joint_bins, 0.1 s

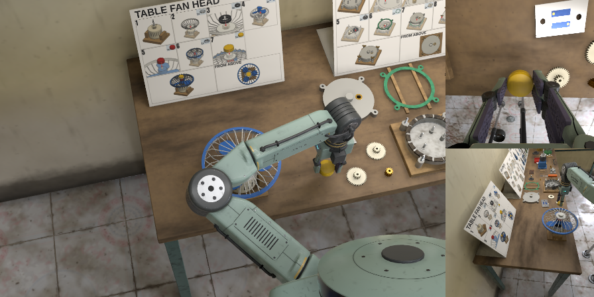R joints -47 104 83 122 -106 -88 103, 607 -112 83, 0 0 -100, 0 -100 0, 42. Torso joints 619. Base. Camera -34 299 1488, 47 -9 -88, -22 -97 -2

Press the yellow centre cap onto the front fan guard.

128 128 128 128 128 128 128 71 128 128 128 128
